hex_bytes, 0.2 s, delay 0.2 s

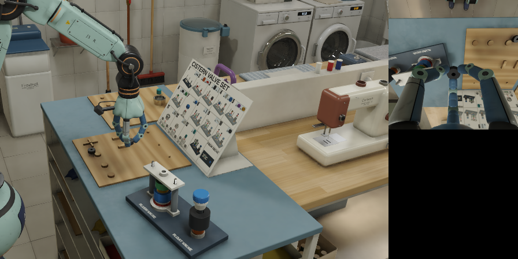R -152 709 1208, 0 100 0, 4 0 100, 21, tips 0 -17 146, 15 10 146, -18 10 146. Base. Camera 902, 3 48 88, 100 -6 0

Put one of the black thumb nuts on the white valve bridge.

76275C80A8067FC6B6F45800800800800800800810803808800800800
